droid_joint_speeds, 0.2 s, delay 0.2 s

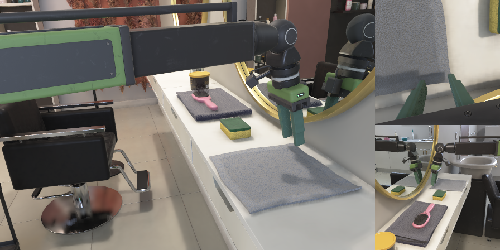R joints -14 236 -3 -78 13, 835 191 40, 21 1 -98, -3 100 0, 43. Torso joints 691. Camera 429 -452 358, 19 91 -36, 97 -22 -5

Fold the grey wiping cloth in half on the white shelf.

[0.00, -0.002, 0.00, 0.00, 0.00, 0.61, -0.020]
